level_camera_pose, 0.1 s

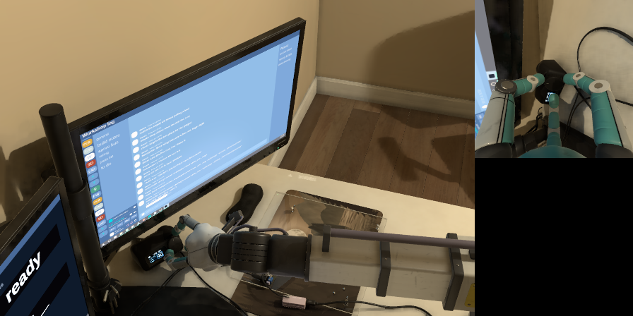R -155 903 851, -62 52 59, 14 81 -57, 36, tips 0 -26 147, 23 13 147, -23 13 146. Camera 943, -2 62 78, 100 4 0
R461726463438552559514581443036t500500500i500500500m500500500

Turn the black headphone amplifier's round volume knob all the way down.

R461726463439553559512580441034t500502500i498499500m501499500
